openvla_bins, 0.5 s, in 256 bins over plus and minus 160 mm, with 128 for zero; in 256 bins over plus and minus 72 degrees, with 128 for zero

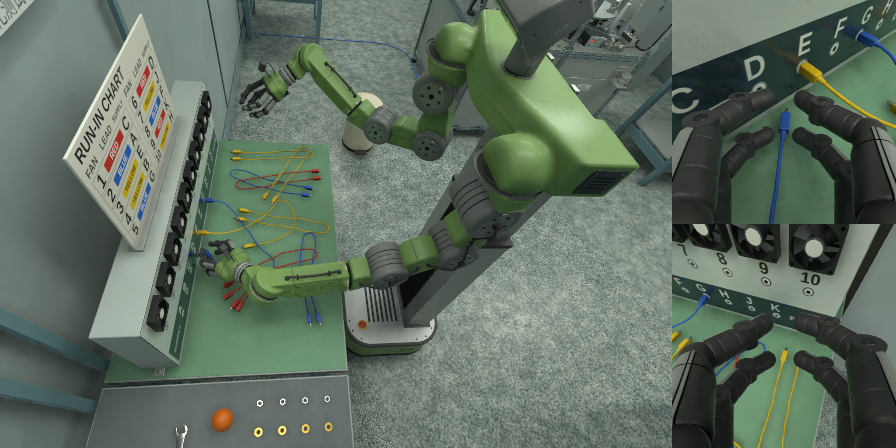R -288 -382 1096, -81 54 20, -40 -78 47, 15, tips 18 -16 146, 18 16 146, -18 16 146, -18 -16 146. L -364 83 974, -76 -28 58, 61 -62 50, 15, tips 18 15 147, 18 -16 147, -18 -16 147, -18 16 147. Base. Camera 941, 11 -56 -82

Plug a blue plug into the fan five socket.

128 128 128 128 128 128 32 128 128 128 128 128 128 128 128 128 128 128 128 127 127 129 128 128 128 30 128 128 128 128 128 128 128 128 128 128 128 128 128 128 128
